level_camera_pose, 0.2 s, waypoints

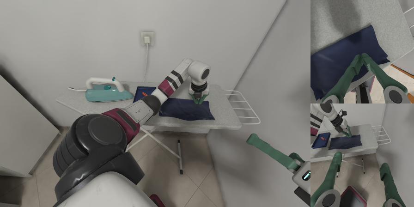R 298 290 127, 9 55 83, 90 31 -30, 100. L 232 434 458, 27 95 17, 92 -20 -34, 0. Camera 1386, 0 70 71, 100 0 0
R575572282509555583590531470100 L558609365527595517592480466000

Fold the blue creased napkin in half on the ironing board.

R574572282508555583590531470100 L567613369523596516591485462000
